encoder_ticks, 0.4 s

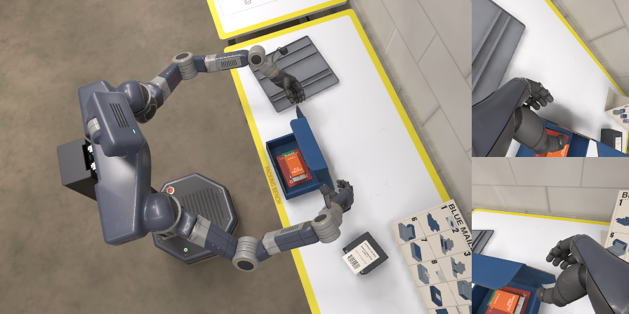R joints 39 70 -32 61 69 -87 20, 638 -265 1091, -7 65 -76, 99 -2 -11, 46, tips 14 16 125, 21 77 125, 4 78 126, -12 79 122, -30 91 109. L joints 41 66 -67 64 91 -57 75, 665 131 1008, 8 -96 -27, -70 -25 67, 60, tips 15 -9 124, 21 -84 126, 4 -85 125, -12 -84 122, -27 -87 109. Torso joints 583. Base. Camera 351 -514 2353, 0 34 -94, 95 -30 -10
2490,2840,1688,2737,2839,1062,2272,46,14,16,125,21,77,125,4,78,126,-12,79,122,-30,91,109,2510,2804,1290,2775,3085,1395,2902,60,15,-9,124,21,-84,126,4,-85,125,-12,-84,122,-27,-87,109,583,0,0,2048

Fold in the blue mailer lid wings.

2450,2882,1671,2637,2769,1023,2537,47,14,17,125,22,78,125,4,78,125,-12,79,122,-31,94,107,2461,2901,1256,2756,3042,1313,3006,60,15,-9,124,21,-84,126,4,-84,125,-12,-85,122,-27,-87,109,583,0,0,2048
